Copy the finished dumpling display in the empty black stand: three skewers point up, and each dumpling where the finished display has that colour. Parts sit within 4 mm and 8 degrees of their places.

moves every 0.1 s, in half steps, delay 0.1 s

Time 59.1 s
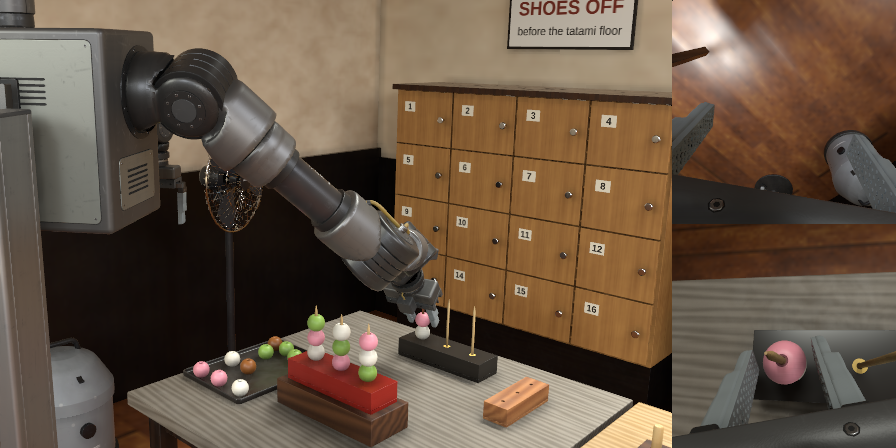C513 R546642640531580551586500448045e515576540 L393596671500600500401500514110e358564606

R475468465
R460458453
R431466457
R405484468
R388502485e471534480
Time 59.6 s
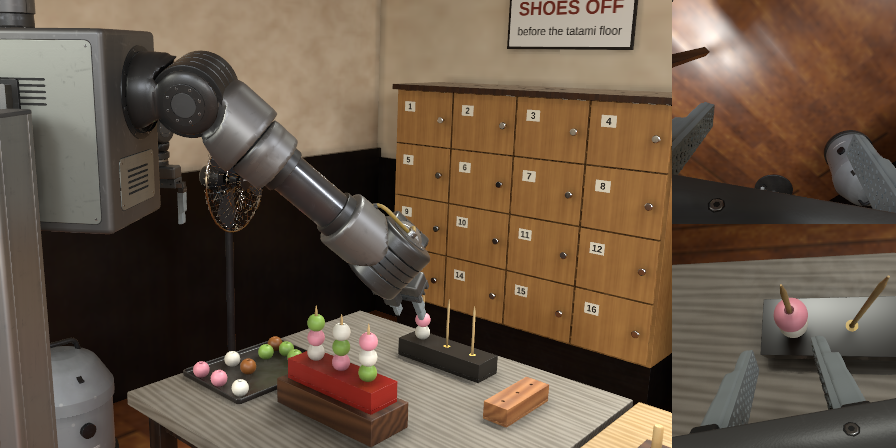C513 R536635631531580552586500448045e518576530 L394596671500600500401500514110e358564606

R382512496500502500500
R385516499
R389514498500502500500
R389514498
R388516502500502500500
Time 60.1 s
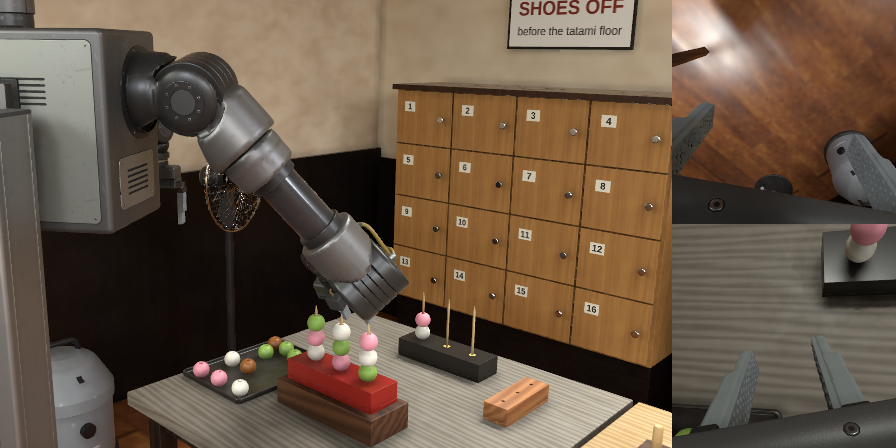C513 R504639629532580551585500447045e509586529 L393596671500600500401500514110e358564606

R389516505
R389516505500502500500
R390514503
R389514498
R399518496500502500500
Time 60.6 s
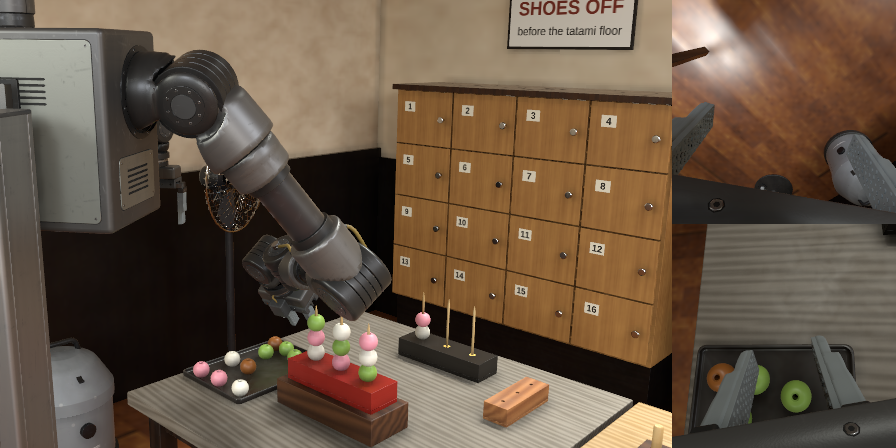C513 R479642630533580551584500446045e504588536 L393596671500600500401500514110e358564606

R412522496
R434522498
R460516498
R482508497
hold
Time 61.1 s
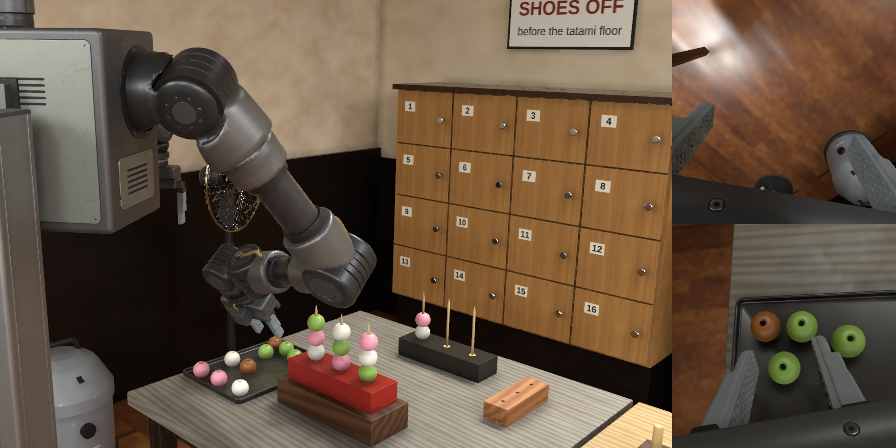C513 R462647629533580550584500445045e499587549 L393596671500600500401500514110e358564606

hold
hold
hold
R498500499
R498500499e505492508
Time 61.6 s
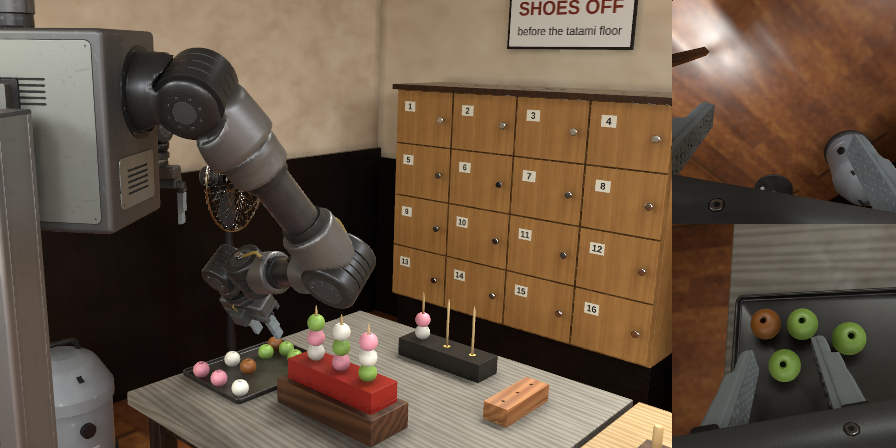C513 R462647629533580550584500445045e499587549 L393596671500600500401500514110e358564606

Re510484519
Re512480526
Re507482526
Re504482529
R497500501499500502500e501480532
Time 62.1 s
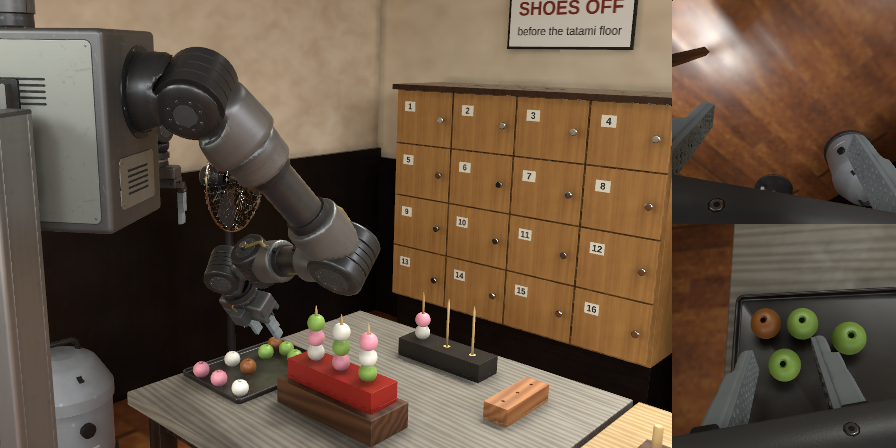C513 R462647629533580551584500445045e501583554 L393596671500600500401500514110e358564606

Re499478536
Re497476542
Re496472545
Re493468551
Re492464555
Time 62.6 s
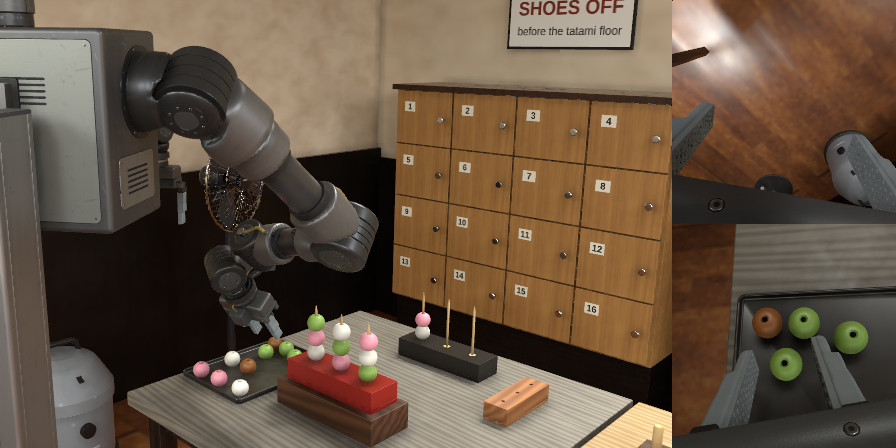C513 R462647629533580551584500446045e501576564 L393596671500600500401500514110e358564606

Re488458560
Re485454561
R500500500e481450561
Re486464542
hold
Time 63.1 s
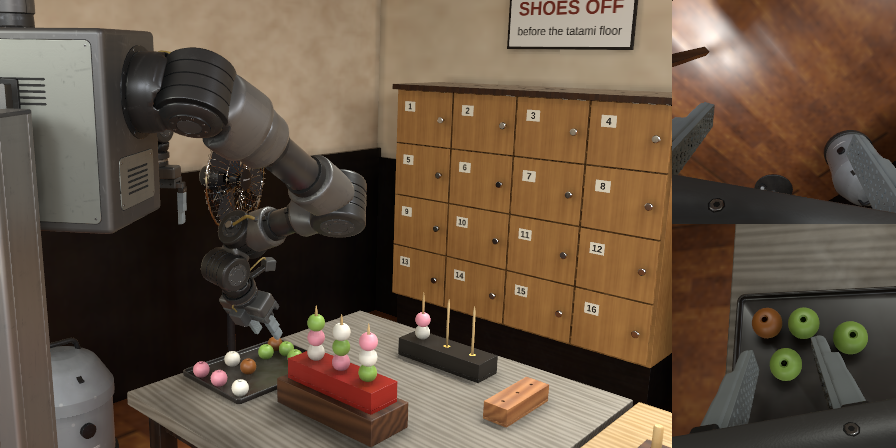C513 R462647629533580551584501446045e498563581 L393596671500600500401500514110e358564606

hold
hold
R499508502
R499520504
R496534505
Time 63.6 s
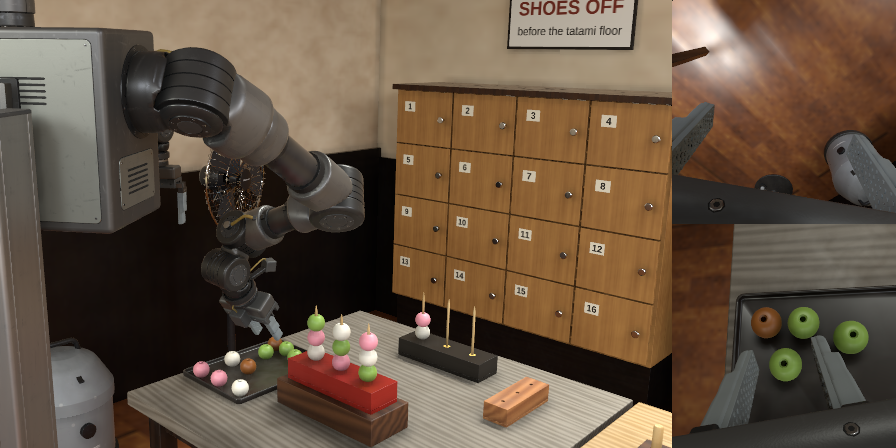C513 R462648629533580550584500445045e498563581 L393596671500600500401500514110e358564606

R496542505
R497542503
R499536502
R500526500
R500516500
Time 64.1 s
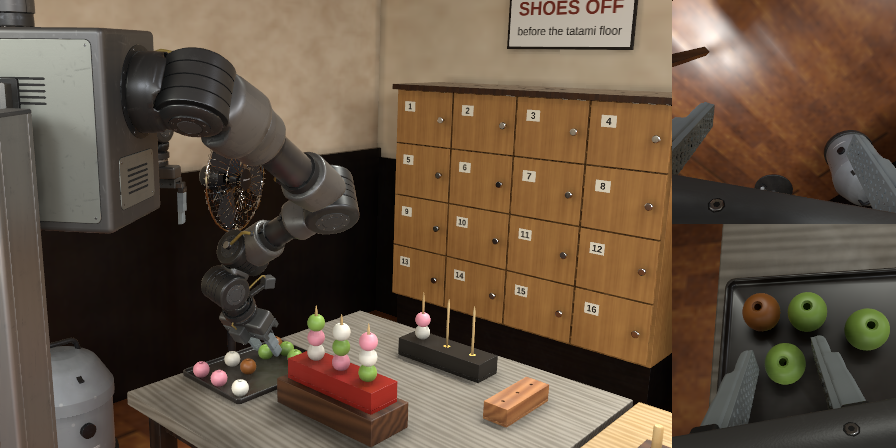C513 R461658630533580550584500445045e494564583 L393596671500600500401500514110e358564606

hold
hold
hold
R500500500500500500479
hold
hold
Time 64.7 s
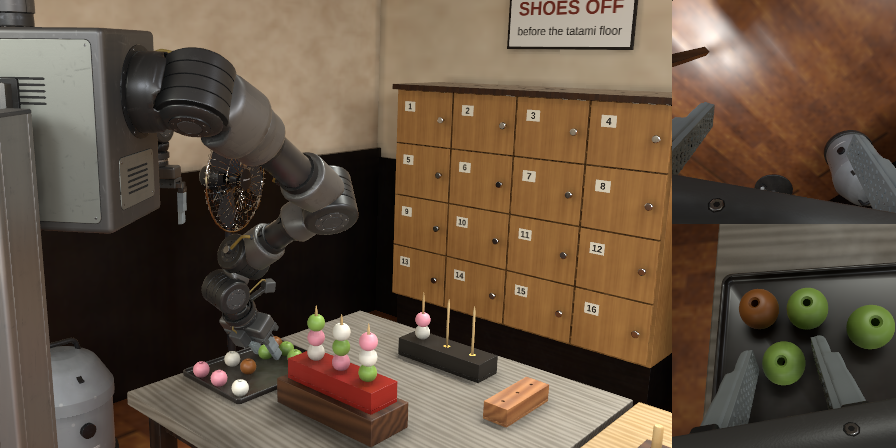C513 R461659630533580550584500445037e494564583 L393596671500600500401500514110e358564606

hold
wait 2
R500492500500500500492
R500478500
R504456501
R510432502
